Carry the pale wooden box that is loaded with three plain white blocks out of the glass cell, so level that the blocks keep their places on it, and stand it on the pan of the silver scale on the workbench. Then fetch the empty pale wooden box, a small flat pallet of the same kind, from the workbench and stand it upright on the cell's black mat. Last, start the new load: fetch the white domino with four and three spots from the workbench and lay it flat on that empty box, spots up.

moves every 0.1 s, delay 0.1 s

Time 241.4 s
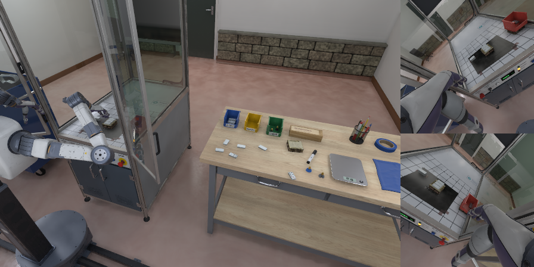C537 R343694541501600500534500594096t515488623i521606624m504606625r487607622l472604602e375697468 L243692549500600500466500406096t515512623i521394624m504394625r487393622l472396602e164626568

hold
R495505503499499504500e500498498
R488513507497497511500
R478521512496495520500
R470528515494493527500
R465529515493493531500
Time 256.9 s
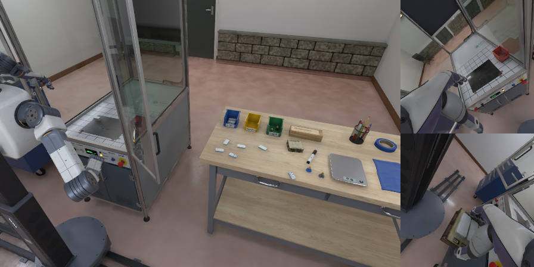C537 R338761480504599511405500532072t516504625i521592625m504589625r487593622l472590609e383679401 L288642534500600500467500406096t515512623i521394624m504394625r487393622l472396602e209576552

B500453500
B500464500
B500477500
B500490500
hold
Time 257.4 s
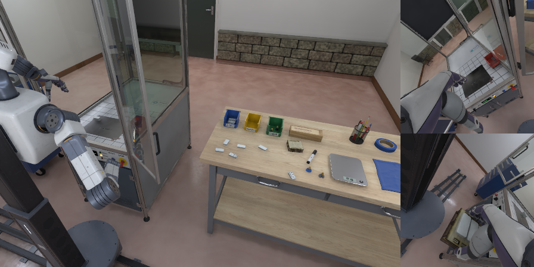C537 R360762473503599511405499532072t515504625i521592625m504589625r487593622l472590609e404679393 L310642526500600500467500406096t515512623i521394624m504394625r487393622l472396602e230576545

hold
hold
hold
hold
hold
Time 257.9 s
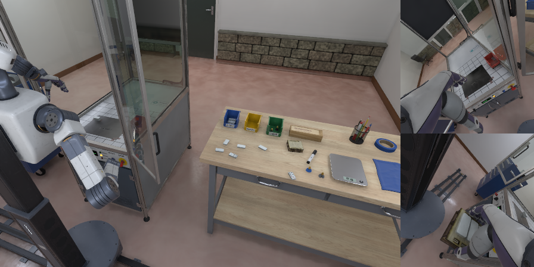C537 R359761473504599511405500532072t515504625i521592625m504589625r487593622l472590609e405679393 L308642526500600500467500406096t515512623i521394624m504394625r487393622l472396602e230576544

hold
hold
hold
hold
L506507510499503500500
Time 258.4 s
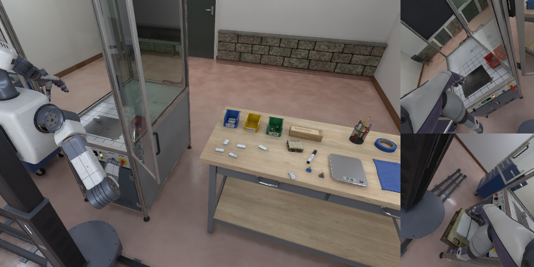C537 R360761473504599511405500532072t515504625i521592625m504589625r487593622l472590609e405679393 L309642526500600500467500406096t515512623i521394624m504394625r487393622l472396602e230576544

L511516521498507500500
L513528531495511500500
L512536535492514500500
L508545533491516499500e481548523
L504550528491517499500e479548518
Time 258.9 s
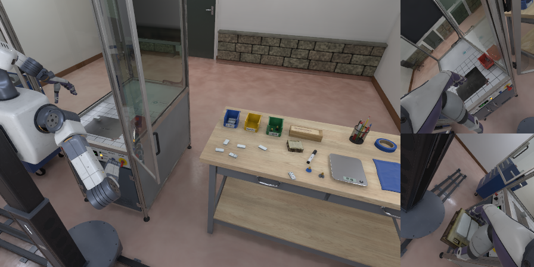C537 R360761473504599511405500532072t515504625i521592625m504589625r487593622l472590609e405679393 L314652536499600493454494411096t515512623i521394624m504394625r487393622l472396602e228588553

L499553520492518498500e477548513
L494555514493518498500e476547509
L490557508494518498500e477545505
L487558502495517498500e480540501
L485558497497516497500
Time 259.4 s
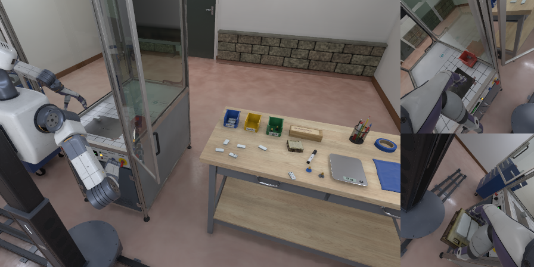C537 R360761473504599511405500532072t515504625i521592625m504589625r487593622l472590609e405679393 L313678545496598480430483431096t515512623i521394624m504394625r487393622l472396602e217611560

L484557494498515497500
L482555491499515497500
L481553489500514498500
Re499500500 L480553485500513498500e486528493
L480553482501511497500e487528492
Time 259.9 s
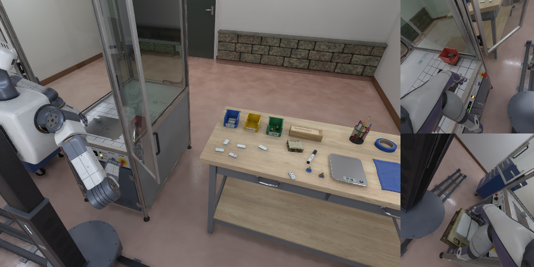C537 R360761473504599511405500532072t515504625i521592625m504589625r487593622l472590609e405679393 L305706542494597478413484453096t515512623i521394624m504394625r487393622l472396602e208629558

L480552480502510497500
L481551478503510497500
L481549476503509497500
L481549473504507497500
L480548472505506497500
